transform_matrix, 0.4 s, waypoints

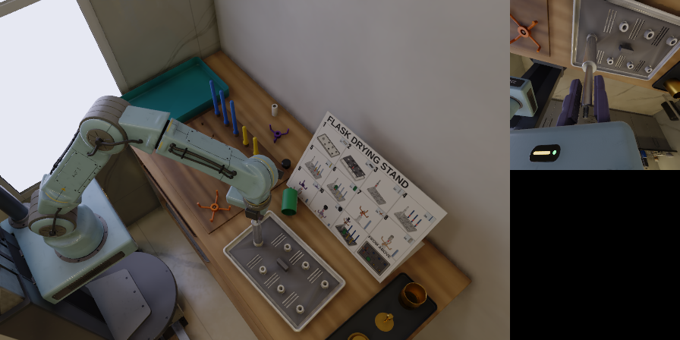R 491 -357 208, 0 0 -100, 52 -86 0, 20. Base. Camera 246 -743 1145, 29 45 -84, 80 -60 -5
matrix: 0.857 0.515 -0.004 0.491 0.515 -0.857 -0.002 -0.357 -0.004 0.000 -1.000 0.208; gripper: 0.020
base: 0.000 0.000 0.000

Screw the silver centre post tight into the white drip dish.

matrix: 0.134 0.991 0.005 0.494 0.991 -0.134 -0.002 -0.351 -0.001 0.005 -1.000 0.208
